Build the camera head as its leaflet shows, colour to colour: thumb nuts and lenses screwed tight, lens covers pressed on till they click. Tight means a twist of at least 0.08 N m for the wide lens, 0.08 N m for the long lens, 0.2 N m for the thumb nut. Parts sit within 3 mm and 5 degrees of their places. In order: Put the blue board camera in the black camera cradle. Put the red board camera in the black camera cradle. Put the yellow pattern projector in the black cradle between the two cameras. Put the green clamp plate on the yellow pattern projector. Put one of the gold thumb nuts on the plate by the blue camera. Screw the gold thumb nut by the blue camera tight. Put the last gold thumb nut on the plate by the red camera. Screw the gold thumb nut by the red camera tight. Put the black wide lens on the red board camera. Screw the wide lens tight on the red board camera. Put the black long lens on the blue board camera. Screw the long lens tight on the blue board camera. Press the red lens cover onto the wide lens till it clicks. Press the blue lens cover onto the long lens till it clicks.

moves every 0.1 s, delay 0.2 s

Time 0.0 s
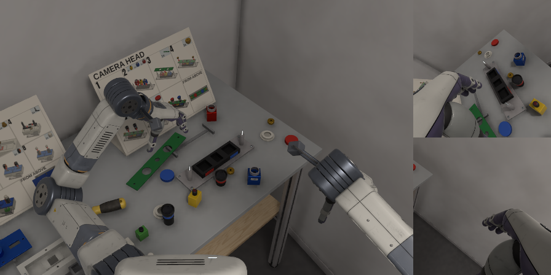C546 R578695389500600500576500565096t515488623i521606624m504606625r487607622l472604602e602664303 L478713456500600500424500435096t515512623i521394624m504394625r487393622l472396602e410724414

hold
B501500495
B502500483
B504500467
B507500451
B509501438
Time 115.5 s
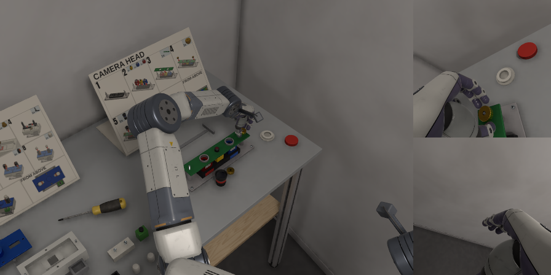C546 R613707350500600500596500530096t515488623i521606624m504606625r487607622l472604602e601676261 L535756508499600500446500416030t515476624i524431625m506430625r490460566l479460559e474671432

L501500500t500497500i500503500m500503500
L500500500500501499500t500496500i500505500m500505500
L500501500500502499500t500496500m500505500
L500501499500503499500t500496500i500505500m500505500
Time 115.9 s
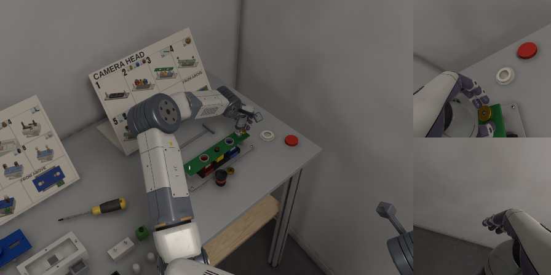C546 R613707350500600500596500530096t515488623i521606624m504606625r487607622l472604602e601676261 L536756508500600500445500416025t515473624i524433625m506433625r490460566l478461560e474672432

L500500499500504500500t500496500i500505500m501500500
L500500499500507500500t500497499i500502499m500502499
L499500500500511500500t501484495i499508497m499510496r500499498l501499498
L498500501500521500500t503471489i498514495m499516493r500500497e477531507
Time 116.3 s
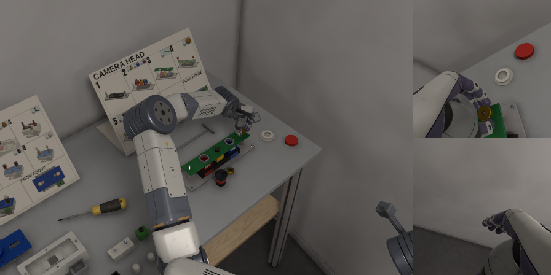C546 R613707350500600500596500530096t515488623i521606624m504606625r487607622l472604602e601676261 L536756508500600500440500420021t515471624i524436626m507434626r490460566l478461560e471675433

L499500501500531500500t503471488i497515495m499517493r500500497l501500497
L500500501500538500500t502469486i497517494m500518492r500500497l500500497
L501499500500541500500i497518493r500500497
L501499499500541500500t498468485i497519492r500500497l501500498
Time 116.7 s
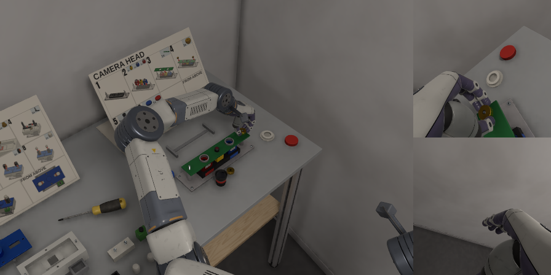C546 R613707350500600500596500530096t515488623i521606624m504606625r487607622l472604602e601676261 L535756508500600500415500447016t520468624i524436625m505438625r490460563l479461556e462691436

L502499499500541500500t494470486i496519493m499514493r500500497l501499498
L500498500501535500500t492472487i497514495l500499498
L498499502501528500500t490473488i499511496m500512494r500499497l500500498
L497499503501524500500t489475490i499510497m501511495l500500498
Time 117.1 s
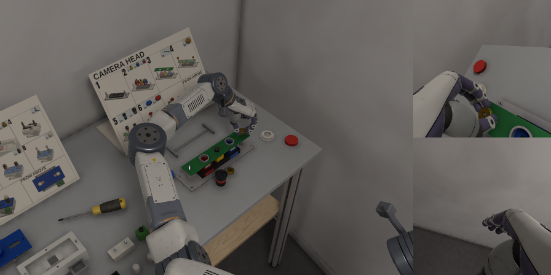C546 R613707350500600500596500530096t515488623i521606624m504606625r487607622l472604602e601676261 L536756508501600500400501499012t524467623i523441624m504439624r490460559l479460554e469710442

L498500503500519501500t487478490i499507497l500499498e543533507
L499500503500511501500t485481492i498507498m500511495r499499499
Lt483483493i499506498m500510496
Lt483484493i499505498r500499499
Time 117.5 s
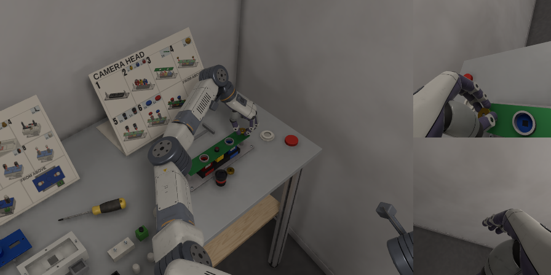C546 R613707350500600500596500530096t515488623i521606624m504606625r487607622l472604602e601676261 L536756507501600499403501525009t525465623i523442624m506439624r490459557l478459551e482722445

Lt483485494m500509496r500498499
Lt487488495i500504499m500508497r500499499
L499500504501498501500t494495499i500501500m500503499
L500500503501496501500t500501500i500499500m500499500r500501501
L499500504501489501500t500502500i500497500m500497500
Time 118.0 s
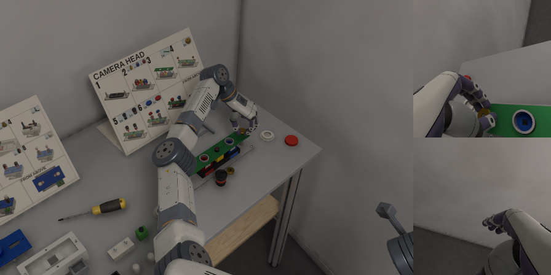C546 R613707350500600500596500530096t515488623i521606624m504606625r487607622l472604602e601676261 L536756507501600499403501526010t525465623i524441624m505438625r490457556l478459551e483723445

L499500503501482500500t499504500i500495500m500495500
L500499502501474500500t493508500i500492500m500493500r500502502l500500502e457447491
L501499500500466500500t490509501i500492501m501496501r500501506l500501503
L499500500500459500500t489507501l501503504
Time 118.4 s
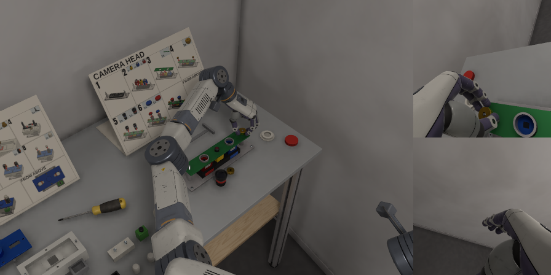C546 R613707350500600500596500530096t515488623i521606624m504606625r487607622l472604602e601676262 L536756508500600500401500511019t527469623i524436624m505434625r490458557l478459551e472714443

L498502500500455500500t489504501i500498501r500500503l501502505
L498501501500453500500t496500500r500500502l500500503
L498500501500454499500t500498500i500501500m500499500r500500502l500500503
L499499500501457499500r500500502
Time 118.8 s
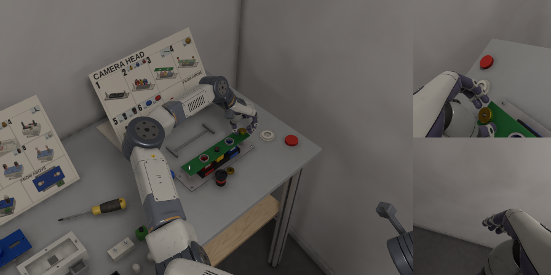C546 R613707350500600500596500530096t515488623i521606624m504606625r487607622l472604602e601676261 L536756508500600500410500457033t513478625i524430626m506431626r490460562l479461557e463690437

L502499499501467500500r500500502l500500502e541446486
L503500499501482500500r500500502
hold
hold
